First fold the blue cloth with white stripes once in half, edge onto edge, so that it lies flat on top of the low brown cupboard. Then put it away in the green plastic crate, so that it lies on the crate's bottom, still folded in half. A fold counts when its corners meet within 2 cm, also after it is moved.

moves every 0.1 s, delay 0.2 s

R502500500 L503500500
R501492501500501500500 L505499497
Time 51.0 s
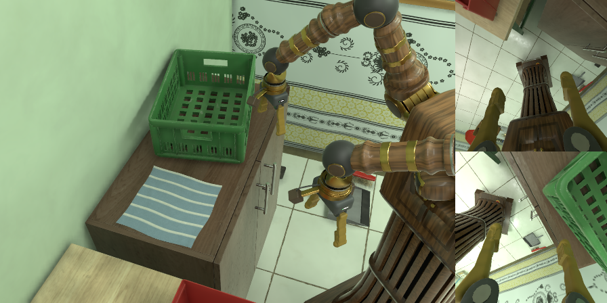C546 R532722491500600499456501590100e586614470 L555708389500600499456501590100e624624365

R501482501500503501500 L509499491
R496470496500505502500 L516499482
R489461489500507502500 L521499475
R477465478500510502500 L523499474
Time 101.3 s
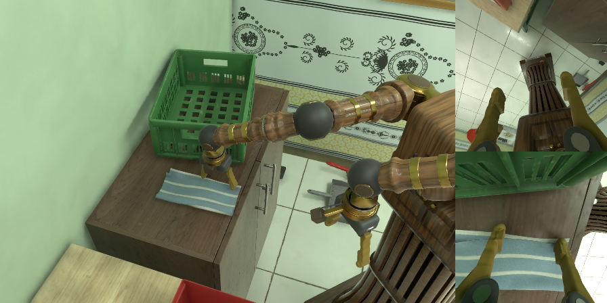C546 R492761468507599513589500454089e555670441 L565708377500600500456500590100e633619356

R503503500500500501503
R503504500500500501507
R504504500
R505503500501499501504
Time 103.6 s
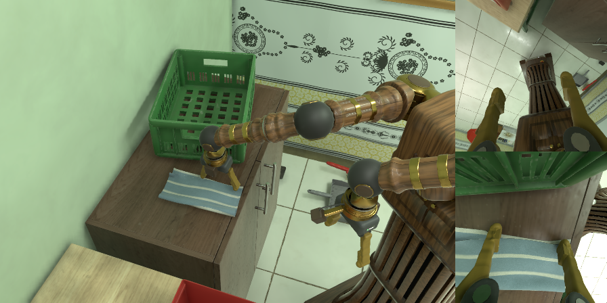C546 R493762467507599513589499455100e555670441 L565708377500600500456500590100e632619356

hold
hold
hold
hold
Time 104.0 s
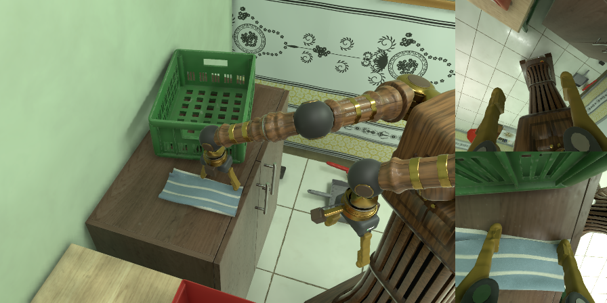C546 R493762467508599513589498455100e555670441 L565708377500600500456500590100e632619356

hold
R504501500499500498500
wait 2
R503501501499500498500
hold
R503501501499500498500
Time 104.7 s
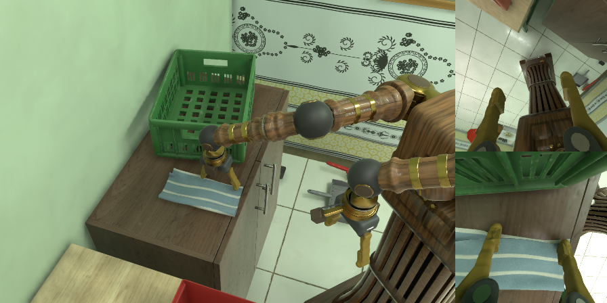C546 R493762467509599512589498455100e555670441 L565708377500600500456500590100e632619356

hold
R504501500499500498500
hold
hold
hold
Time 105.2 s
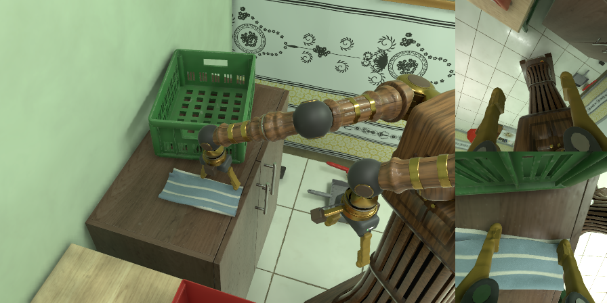C546 R493761467510599512590497456100e554670441 L564708377500600500456500590100e632619356

R503502501499500498500
hold
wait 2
R503493500
R502484501499500499490
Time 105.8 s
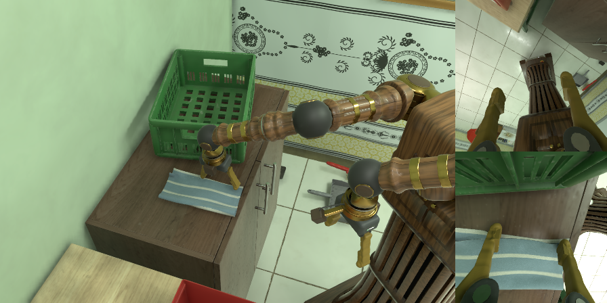C546 R493761467510599512590496456100e554670442 L565708377500600500456500590100e632619356

R499480501500495500500
R495482501500490501478
R491488501501484501500
R487492502502480502484
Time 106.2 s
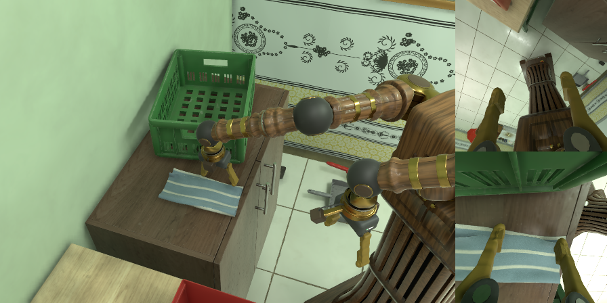C546 R492756467510599513592496460080e555667442 L565708377500600500456500590100e632619356

R486494501502478502500
R487495501502478503483
R487495501502478503500
R486495502502478503483
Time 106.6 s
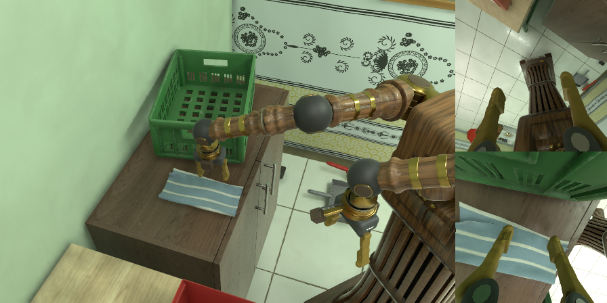C546 R486754468504599517599498485054e554667443 L564708377500600500456500590100e632619356

R486495503502478503500
R486496504502478503488
R487498504502478503500
R486499504502478503497e491521511
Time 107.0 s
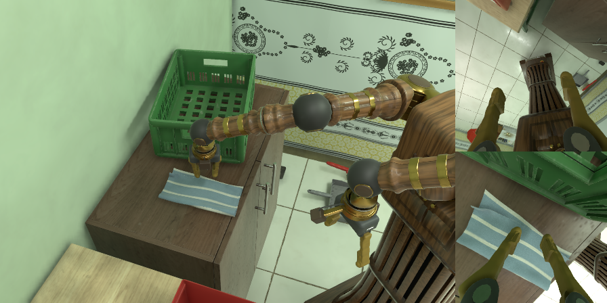C546 R480753468496598519599501512029e554666444 L564708377500600500456500590100e633619356

R486499504502478503500e489522512
R487500505502478502496e490523513
R488501506502478503500
R488502507502478503497
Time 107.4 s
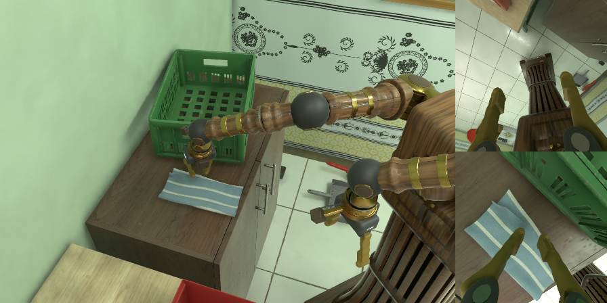C546 R474753470488597520592503538022e553667446 L564708377500600500456500590100e632618356

R488502507502478503500
R488502507502477503496
R488502508502478503500
R488502507501478503500
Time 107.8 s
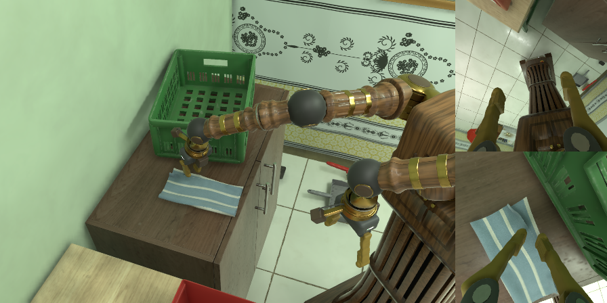C546 R469754472480596518578504562015e551668450 L564708377500600500456500590100e632618356

R489502507501479503500
R491502506502482502500
R495501504501488502500
R500500503500494501497
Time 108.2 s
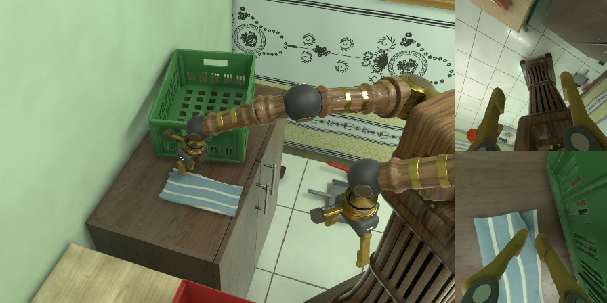C546 R465755474474595515561505579015e550668454 L564708377500600500456500590100e632618356

hold
hold
hold
hold
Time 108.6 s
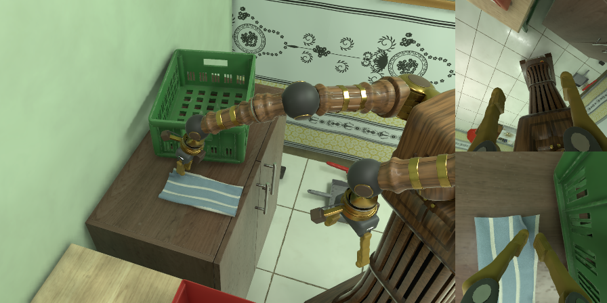C546 R463756474472595513555505583012e549668457 L564708377500600500456500590100e632618356

hold
R504502501
R504506501
R503509501
R503510502
R503510502
R504509502
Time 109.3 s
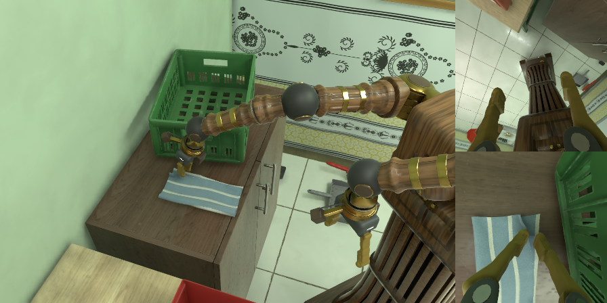C546 R463758474472595513555505583012e548670457 L564708377500600500456500590100e632618356

hold
R504502501
hold
hold
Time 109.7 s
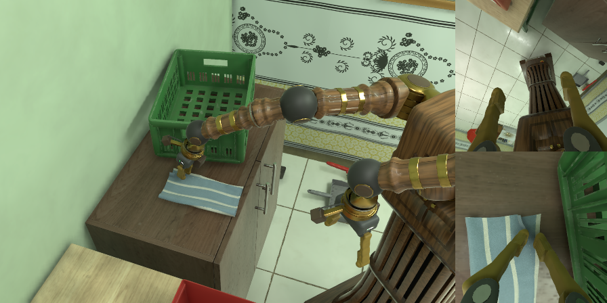C546 R463761475472595513555505583011e548672457 L565708377500600500456500590100e632618356

R505502503500500500496
R505502504
hold
hold
hold
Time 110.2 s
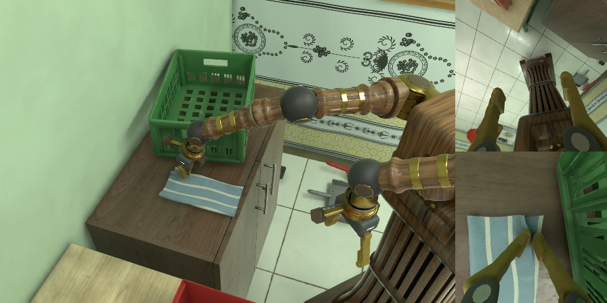C546 R463761475472595513555505584004e548672457 L565708377500600500456500590100e632618356

R503501501500501500509
R503501500
hold
R504501501
R504494501
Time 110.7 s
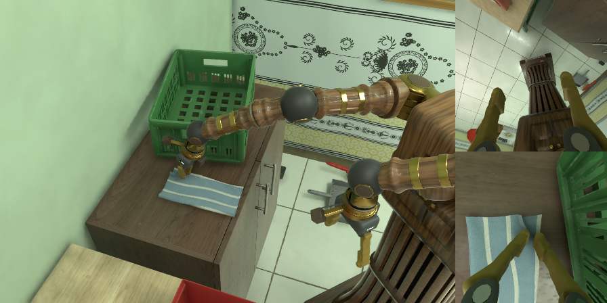C546 R463761475472595514555505583013e548672457 L565708377500600500456500590100e632618356

R504486501499500501503
R501480498500498502500
R497478493502496504511
R490484485504493506500
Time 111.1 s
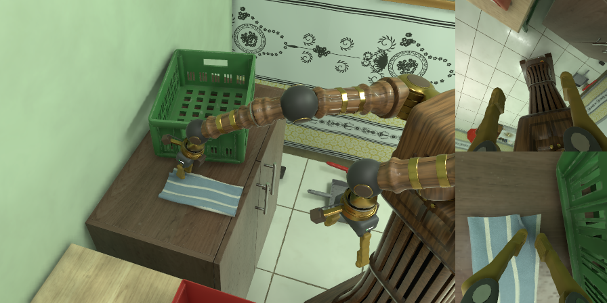C546 R463758474471595513555505583016e549669456 L564708377500600500456501590100e632618356

R484491478506490509511
R481496474507488511500
R480496472508487512508
R482496474507488511500
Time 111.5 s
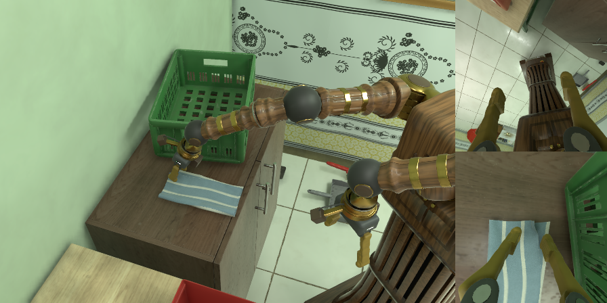C546 R457754467461591516545504589037e550670452 L564708377500600500456501590100e632618356

R485497477506489510500
R492498486
hold
hold
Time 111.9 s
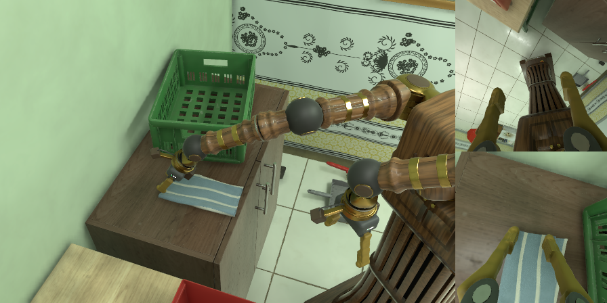C546 R450754459449584517533500595045e551675448 L564708377500600500456501590100e632618356

hold
R505502505
R506507507
R506510507
R506508506500500501500
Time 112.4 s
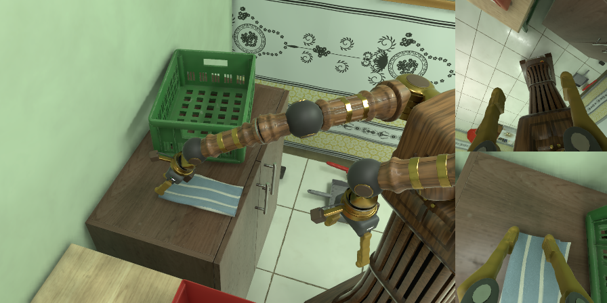C546 R449754458449584517532500595045e550676448 L564708377500600500456500590100e632618356

R505505505
R506503505
R506501506
R506500507
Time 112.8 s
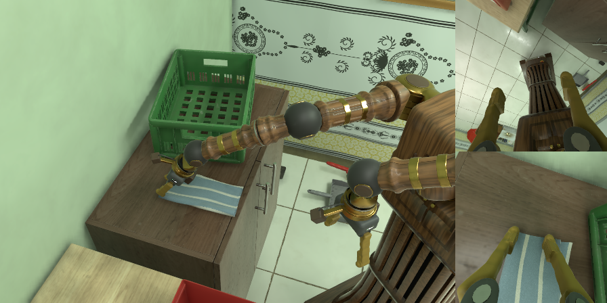C546 R450758460448584517532500595045e550677448 L564708377500600500456500590100e632618356

R506499507
R506498508
R506498508
R506498508
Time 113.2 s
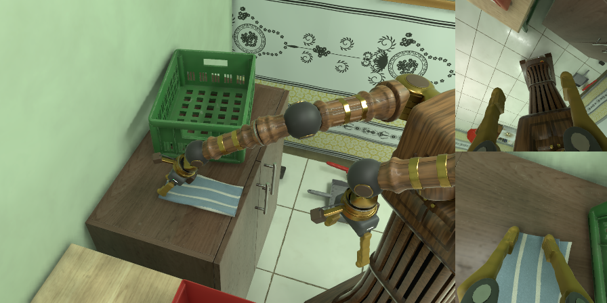C546 R450759461448584517532500595045e550677449 L564708377500600500456500590100e632618356

hold
hold
hold
R503495505498500502500
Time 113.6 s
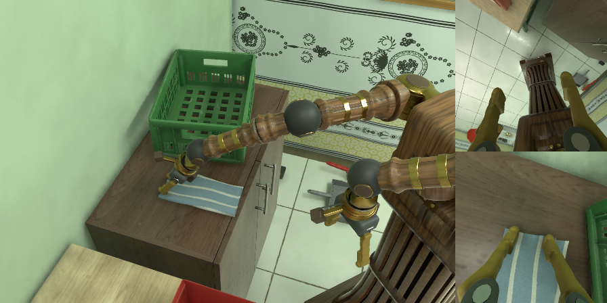C546 R451759463448584517532500595045e550676449 L564708377500600500456500590100e632618356

R502493507497500503500
R501493510497500503500
R501496512
R501499513
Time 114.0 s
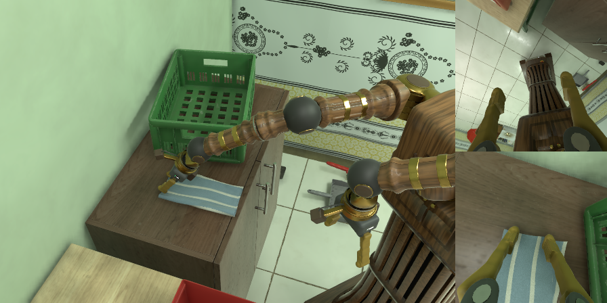C546 R450758464446583515532503595045e550674451 L564708377500600500456500590100e632618356

R501501513
R502501512
R502501510
R503501507
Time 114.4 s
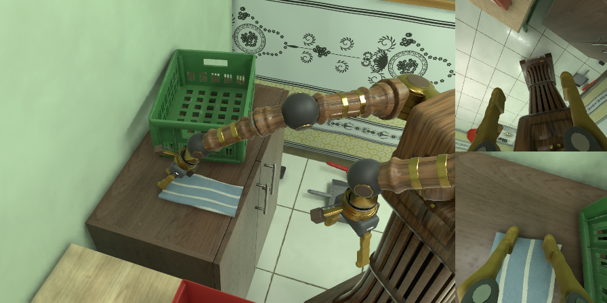C546 R450759468446583515532504595045e549674454 L564708377500600500456500590100e632618356

R503502505
R504501503
hold
hold
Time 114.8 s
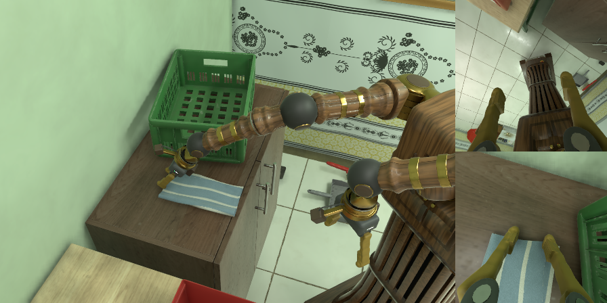C546 R449759469446583515532504595045e548675455 L565708377500600500456500590100e632618356

R505491502
R507483502499501500503
R509478501498505500503
R512480501497509499504
R513487502496515498500e501519489
